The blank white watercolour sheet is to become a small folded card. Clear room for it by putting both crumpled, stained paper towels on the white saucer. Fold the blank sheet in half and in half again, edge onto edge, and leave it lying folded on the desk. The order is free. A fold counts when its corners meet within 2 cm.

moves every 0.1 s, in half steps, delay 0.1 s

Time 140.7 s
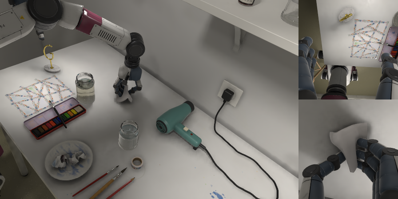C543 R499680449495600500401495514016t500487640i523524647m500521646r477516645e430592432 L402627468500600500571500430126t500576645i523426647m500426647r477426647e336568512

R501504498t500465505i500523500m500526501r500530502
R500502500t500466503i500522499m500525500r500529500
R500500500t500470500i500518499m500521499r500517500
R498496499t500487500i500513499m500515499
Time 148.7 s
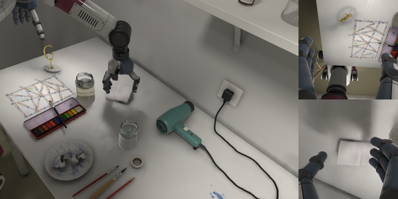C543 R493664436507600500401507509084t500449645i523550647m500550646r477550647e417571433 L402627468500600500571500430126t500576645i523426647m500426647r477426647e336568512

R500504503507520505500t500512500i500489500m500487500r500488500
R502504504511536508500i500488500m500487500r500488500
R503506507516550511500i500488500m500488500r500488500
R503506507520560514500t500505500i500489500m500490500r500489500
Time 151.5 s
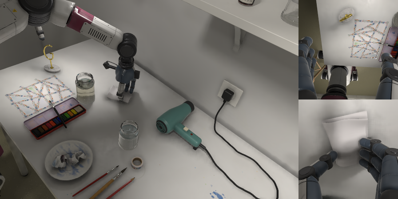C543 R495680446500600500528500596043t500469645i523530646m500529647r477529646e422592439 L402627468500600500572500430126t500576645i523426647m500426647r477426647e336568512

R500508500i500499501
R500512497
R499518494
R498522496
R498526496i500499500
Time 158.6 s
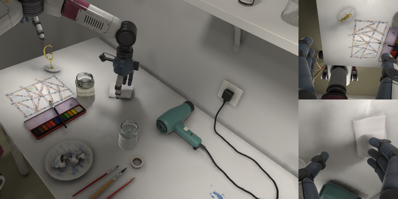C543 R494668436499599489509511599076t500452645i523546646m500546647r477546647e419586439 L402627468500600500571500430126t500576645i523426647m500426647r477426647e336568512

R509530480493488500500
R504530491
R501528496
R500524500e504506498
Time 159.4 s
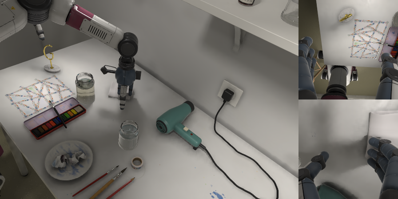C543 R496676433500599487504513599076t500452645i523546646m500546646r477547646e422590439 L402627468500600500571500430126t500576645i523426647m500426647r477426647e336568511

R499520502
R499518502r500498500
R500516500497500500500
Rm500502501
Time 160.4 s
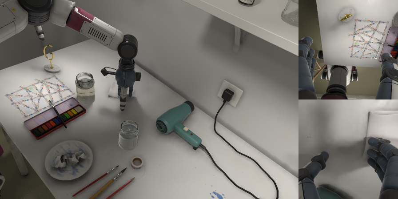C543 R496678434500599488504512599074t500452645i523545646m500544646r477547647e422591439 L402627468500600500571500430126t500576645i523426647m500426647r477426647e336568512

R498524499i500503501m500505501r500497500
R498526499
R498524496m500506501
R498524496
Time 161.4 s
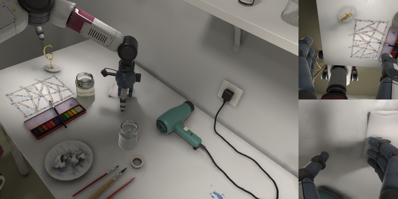C543 R496679434500599489504511599074t500452645i523545646m500544646r477547647e423591438 L402627468500600500571500430126t500576645i523426647m500426647r477426647e336568512

R498494499492500501500t500502500i500498500m500499500r500497500
R497480500494494501500t500509500i500495501m500495500r500495500
R498466503497486500500t500499500i500500501m500501501r500498500
R498454510502462501500t500499500m500503500
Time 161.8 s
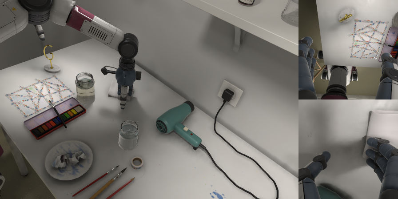C543 R496673435500599488496512599067t500457645i523542647m500542647r477543646e421589439 L402627468500600500571500430126t500576645i523426647m500426647r477426647e336568512

R499452516505438503500i500502500m500503500
R496464519505420506500
R493482517504410508500e501464484
R493492517504406508500
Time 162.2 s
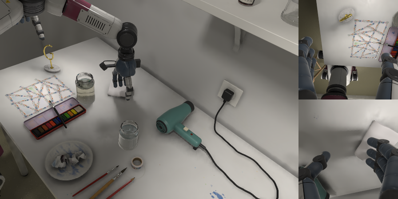C543 R495667439502600493440506580071t500455645i523544647m500544646r477543646e420581437 L402627468500600500571500430126t500576645i523426647m500426647r477426647e336568512

R493496517504406508500
R493496517503408507500
R493498517503412507500
R495500514501428506500e510484482
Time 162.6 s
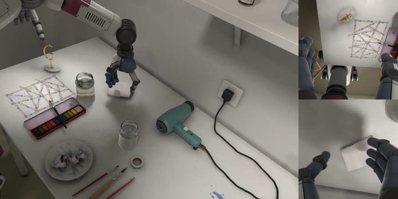C543 R493666442500600496404501527071t500455645i523544647m500544646r477543646e421576434 L402627468500600500571500430126t500576645i523426647m500426647r477426647e336568512

R496500509502448504500e506488487
R498500506502466501500e503492492
R498502503502478501500
hold
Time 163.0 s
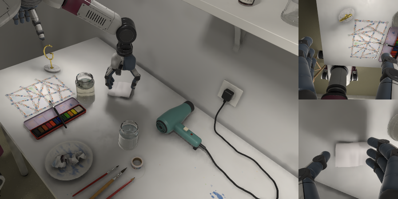C543 R493665443500600497400500504071t500455645i523544647m500544646r477543646e422574432 L402627468500600500571500430126t500576645i523426647m500426647r477426647e336568512

hold
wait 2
R502502501500502500500
R503502502500514503500
R505500503504530505500
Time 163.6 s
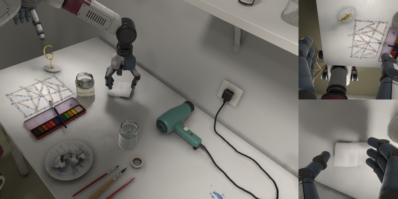C543 R493665444499600497400499508071t500455645i523544647m500544646r477543646e422574431 L402627468500600500571500430126t500576645i523426647m500426647r477426647e336568512

R508500506510548507500
R511498508514564508500
R515498510515578510500
R516498511516586511500
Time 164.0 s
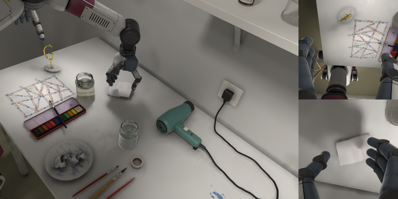C543 R495665445495600506410493543071t500455645i523544647m500544646r477543646e426576430 L402627468500600500571500430126t500576645i523426647m500426647r477426647e336568512

R515498513518588513500e516500484
R515498510518588513500e510494485
R515496510516588511500e504492491
R515498510516584511500
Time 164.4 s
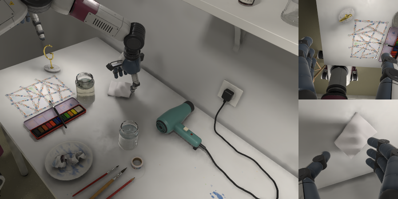C543 R498664448495597522454478586071t500455645i523544647m500544646r477543646e428576427 L402627468500600500571500430126t500576645i523426647m500426647r477426647e336568512

R510498510514570508500
R508498506511552505500
R505498506507534505500
R503500502505524503500
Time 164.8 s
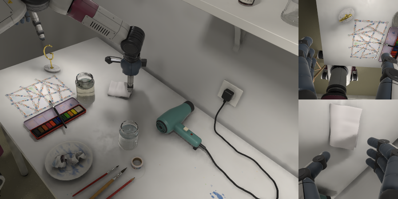C543 R500663450502595532501468595071t500455645i523544647m500544646r477543646e427575428 L402627468500600500571500430126t500576645i523426647m500426647r477426647e336568512

R503500502503518502500
R503500502503516502500
R502500501502510501500
hold
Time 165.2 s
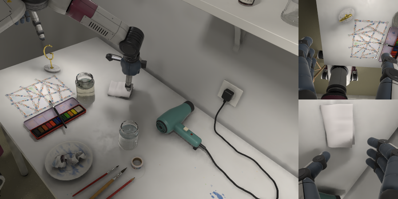C543 R501663451504594533513466593071t500455645i523544647m500544646r477543646e426575428 L402627468500600500571500430126t500576645i523426647m500426647r477426647e336568512

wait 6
R500500500
hold
hold
Rt500498501i500503500m500501501r500504501
Rt500490502i500513500m500509502r500514500
Rt500481503i500535497m500519502r500535497
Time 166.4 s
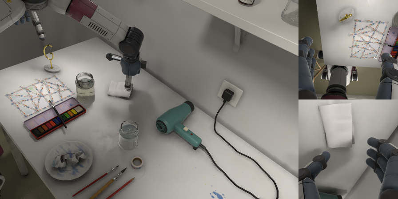C543 R501663451504594533513466593076t500452646i523548647m500547647r477548647e426575428 L402627468500600500571500430126t500576645i523426647m500426647r477426647e336568512

Rt500474500i500545490m500525500r500551485
Rt500481499i500540486m500521498r500539486
Ri500522488r500524487
Rt500492498i500513491r500512491
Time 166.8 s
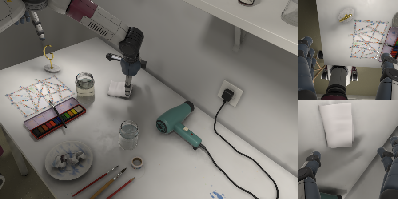C543 R501663451504594533513466593124t500430647i523594636m500572647r477596634e426575428 L402627468500600500571500430126t500576645i523426647m500426647r477426647e336568512

Ri500508493
Rt500496499
Rt500508500m500492500
Rt500512500m500488500
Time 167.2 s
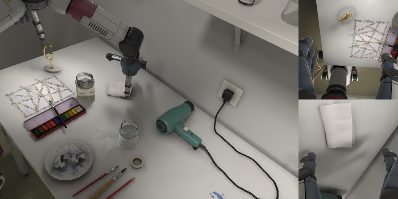C543 R501663451504594533513466593126t500425645i523599632m500573647r477602629e426575428 L402627468500600500571500430126t500576645i523426647m500426647r477426647e336568512

Rm500489500
Rt500508499m500490500
Rt500507499m500489499
Rt500507499m500489499
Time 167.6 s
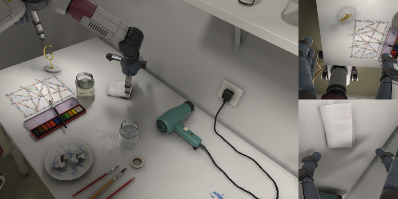C543 R501663451504594533513466593100t500439645i523598633m500557647r477603629e426575428 L402627468500600500571500430126t500576645i523426647m500426647r477426647e336568512

Rt500507500m500489500
Rt500507500m500487500
Rt500508500m500487500
Rt500508500m500488500
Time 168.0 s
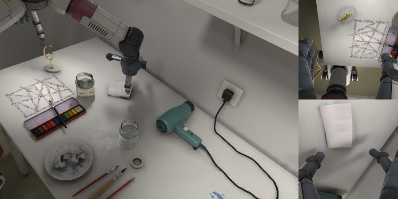C543 R501663451504594533513466593078t500446645i523598633m500542646r477603629e426575428 L402627468500600500571500430126t500576645i523426647m500426647r477426647e336568512

Rt500509500m500495500
Rt500509500m500495500
Rt500509500m500496500
Rt500509500
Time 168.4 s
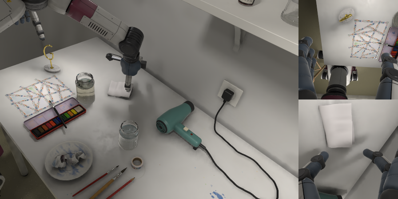C543 R501663451504594533513466593064t500454645i523598633m500536646r477603629e426575428 L402627468500600500571500430126t500576645i523426647m500426647r477426647e336568512

Rt500510500
Rt500507499i500504497m500487498r500498502
Rt500502500i500505496m500499500r500500501
Rt500506499i500504497m500493499r500499501
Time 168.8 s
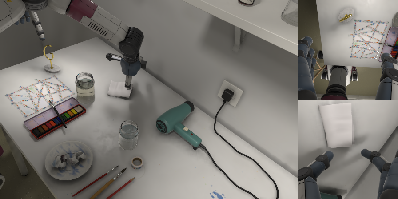C543 R501663451504594533513466593047t500463645i523599632m500528646r477602629e426575428 L402627468500600500571500430126t500576645i523426647m500426647r477426647e336568512

Rt500502500i500502498m500506501r500500499
hold
Rr500503497
Rr500502498
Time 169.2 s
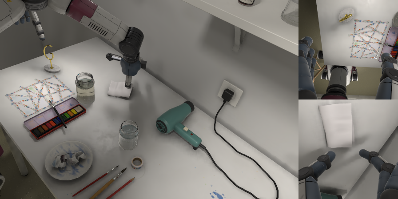C543 R501663451504594533513466593048t500465645i523602630m500531647r477599632e426575428 L402627468500600500571500430126t500576645i523426647m500426647r477426647e336568512

hold
R500502500
R500518497508500499500
R500536497517500497500r500502498
R501544496519500497500
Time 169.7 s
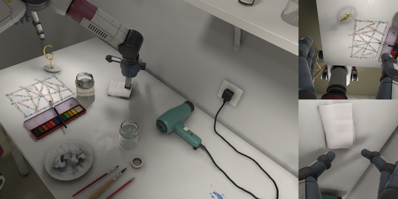C543 R501667450505592539512461591050t500465645i523602629m500533647r477597634e428575427 L402627468500600500571500430126t500576645i523426647m500426647r477426647e336568512

R501544496517500497500r500505495
R500536500500500500500
R501528506481500503500
R502522511468500504500
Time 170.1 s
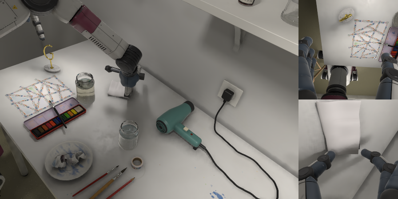C543 R501675450505592539512461591050t500465645i523602629m500533647r477598633e430579427 L402627468500600500571500430126t500576645i523426647m500426647r477426647e336568512

R502520511462500505500
R500520510461500504500
R501518508463500504500
R500516507468500504500
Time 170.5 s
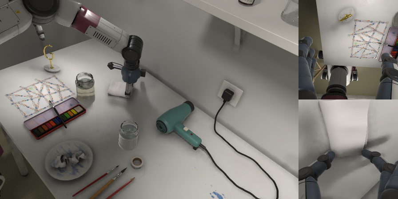C543 R501679452502599513513487598050t500465645i523602629m500533647r477598633e427591434 L402627468500600500571500430126t500576645i523426647m500426647r477426647e336568512

R499514504473500503500
R500510503484500501500
hold
R500502500m500499500
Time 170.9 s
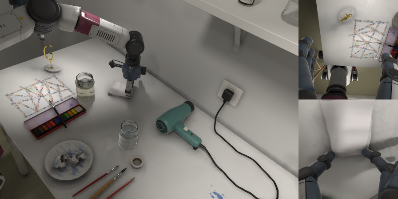C543 R501680452500600500513500599051t500465645i523602629m500534647r477598633e428597436 L402627468500600500571500430126t500576645i523426647m500426647r477426647e336568512

R500502500500500500500
hold
hold
R500504500
R500510500
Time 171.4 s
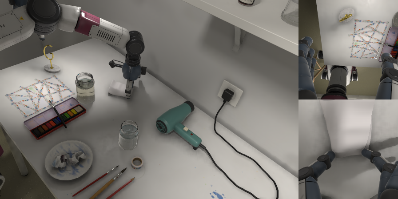C543 R501681452500600500513500599051t500465645i523602629m500534647r477598633e428597436 L402627468500600500571500430126t500576645i523426647m500426647r477426647e336568512

R500516500
R500518500m500498499
R500520500m500498500
hold
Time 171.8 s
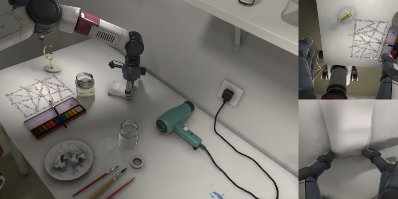C543 R501681452501600500513500599050t500465644i523602629m500533646r477598633e428598436 L402627468500600500571500430126t500576645i523426647m500426647r477426647e336568512

hold
Rt500503500i500499501m500495500r500504496
Rt500508499i500495504m500488499r500502499
Rt500514498i500494505m500479496r500499501
Rt500524493i500494505m500465488r500497502
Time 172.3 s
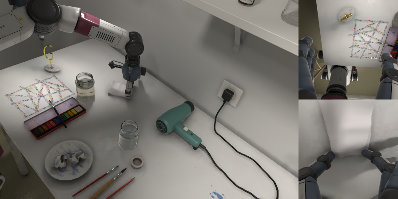C543 R501681452501600500513500599048t500467644i523598633m500532646r477598633e428598436 L402627467500600500571500430126t500576645i523426647m500426647r477426647e336568512

R500518497t500533489i500494505m500454480r500495504
R499518494t500532489i500494505m500453479r500494505
R500512497t500527490i500493505m500470485r500493505
R500512497t500518495i500493504m500484495
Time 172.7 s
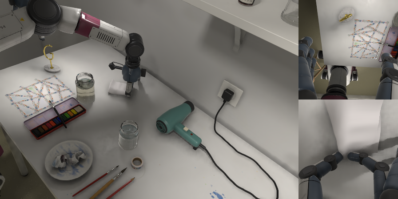C543 R501682451500600500513500599003t500484639i523592638m500505637r477592638e428598436 L402627468500600500571500430126t500576645i523426647m500426647r477426647e336568512

R500514497t500512498i500495503m500491499r500495503
R500516497t500506501i500494504m500497502r500495503
Rt500502501i500493504m500501503
R500520500t500501502i500495503m500503504r500496502
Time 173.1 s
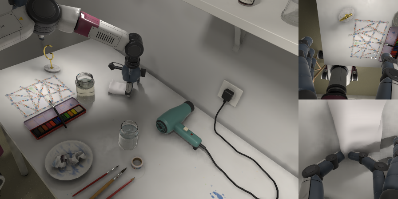C543 R501682451501600500513500599004t500485642i523585642m500507640r477586642e428597436 L402627468500600500571500430126t500576645i523426647m500426647r477426647e336568512

Rt500500502i500500499m500505504r500498501
Rt500499502i500502498m500506504r500500499
Rt500499501i500503498m500506504r500502498
Ri500505497m500506504r500505497
R502502501t500496502i500506497m500508504r500506497
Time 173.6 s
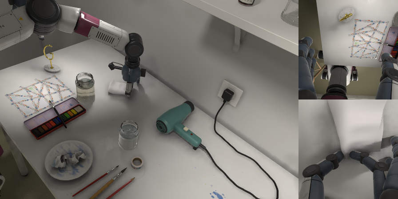C543 R501682450501600500513500599008t500484643i523585642m500509642r477585642e428597436 L402627467500600500571500430126t500576645i523426647m500426647r477426647e336568512

Rt500489503i500510494m500515505r500510494
R500500500t500482502i500513491m500523504r500512491
R498496499t500481501i500511492m500524504r500511492
R499492502i500507494m500523502r500508493
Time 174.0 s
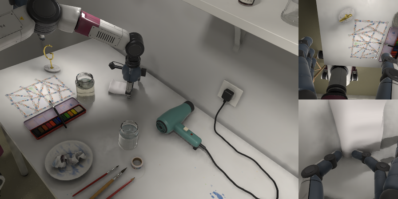C543 R501681450500600500513500599030t500473645i523597634m500521645r477596634e427596436 L402627468500600500571500430126t500576645i523426647m500426647r477426647e336568512

R500490503i500504496m500518501
R499480502i500504497m500513500
R497472505
R493464510m500499500
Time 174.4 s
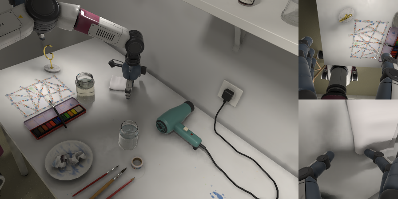C543 R501677451500600500513500599061t500463645i523601631m500542646r477602629e426594436 L402627468500600500571500430126t500576645i523426647m500426647r477426647e336568511

R489460512m500494500
R486460512m500493500
R483464510
R485474507
